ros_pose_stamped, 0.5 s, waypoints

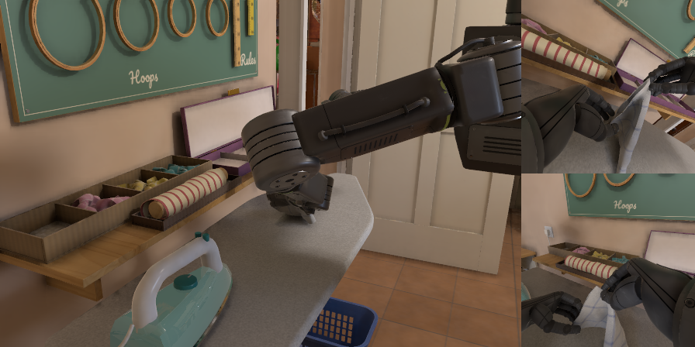R 527 -59 1077, 3 67 -74, 97 17 20, 0, tips 14 38 102, 16 50 105, 3 49 105, -10 44 102, -24 45 92. L 502 -15 1000, 21 -91 -37, -97 -25 5, 13, tips 13 -27 104, 17 -53 105, 4 -54 105, -11 -51 102, -23 -53 92. Base. Camera 37 911 1366, 48 -82 -30, -87 -50 0
right_pose: {position: {x: 0.5272, y: -0.0593, z: 1.0771}, orientation: {x: -0.574, y: -0.736, z: -0.294, w: 0.207}}
right_gripper: {position: 0.0000}
right_thumb: {thumb_x: 0.0136, thumb_y: 0.0379, thumb_z: 0.1018}
right_index: {index_x: 0.0163, index_y: 0.0498, index_z: 0.1054}
right_middle: {middle_x: 0.0029, middle_y: 0.0494, middle_z: 0.1047}
right_ring: {ring_x: -0.0104, ring_y: 0.0438, ring_z: 0.1023}
right_little: {little_x: -0.0236, little_y: 0.0454, little_z: 0.0919}
left_pose: {position: {x: 0.5018, y: -0.0152, z: 1.0004}, orientation: {x: 0.662, y: -0.494, z: 0.431, w: 0.362}}
left_gripper: {position: 0.0134}
left_thumb: {thumb_x: 0.0127, thumb_y: -0.0271, thumb_z: 0.1039}
left_index: {index_x: 0.0174, index_y: -0.0525, index_z: 0.1052}
left_middle: {middle_x: 0.0036, middle_y: -0.0535, middle_z: 0.1051}
left_ring: {ring_x: -0.0107, ring_y: -0.0510, ring_z: 0.1024}
left_little: {little_x: -0.0228, little_y: -0.0529, little_z: 0.0917}
base: {forward: 0.0000, left: 0.0000, turn_left: 0.000}

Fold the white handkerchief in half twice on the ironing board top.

right_thumb: {thumb_x: 0.0146, thumb_y: 0.0507, thumb_z: 0.0959}
right_index: {index_x: 0.0167, index_y: 0.0386, index_z: 0.1010}
right_middle: {middle_x: 0.0036, middle_y: 0.0451, middle_z: 0.1027}
right_ring: {ring_x: -0.0104, ring_y: 0.0437, ring_z: 0.1023}
right_little: {little_x: -0.0235, little_y: 0.0454, little_z: 0.0919}
left_pose: {position: {x: 0.5037, y: -0.0190, z: 0.9994}, orientation: {x: 0.662, y: -0.494, z: 0.432, w: 0.362}}
left_gripper: {position: 0.0000}
left_thumb: {thumb_x: 0.0147, thumb_y: -0.0475, thumb_z: 0.0962}
left_index: {index_x: 0.0169, index_y: -0.0402, index_z: 0.1012}
left_middle: {middle_x: 0.0035, middle_y: -0.0469, middle_z: 0.1029}
left_ring: {ring_x: -0.0107, ring_y: -0.0474, ring_z: 0.1024}
left_little: {little_x: -0.0228, little_y: -0.0492, little_z: 0.0917}
